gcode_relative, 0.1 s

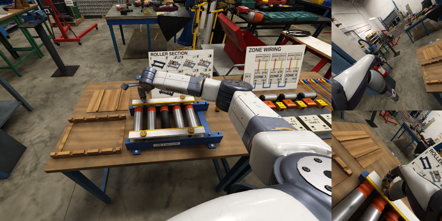R 698 -195 132, 0 1 -100, 99 -10 0, 15, tips 16 33 123, 24 62 125, 6 65 126, -10 41 57, -20 40 52. L 441 396 484, 42 0 -91, -91 0 -42, 96, tips 15 12 123, 21 -106 124, 4 -106 125, -13 -107 122, -28 -104 102. Base. Camera 122 -36 656, 61 -31 -72, -45 -89 0

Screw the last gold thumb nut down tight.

T1 G91 G1 X0.3 Y0.4 Z0.3 A0.1 B0.3 C-4.0 S0.3
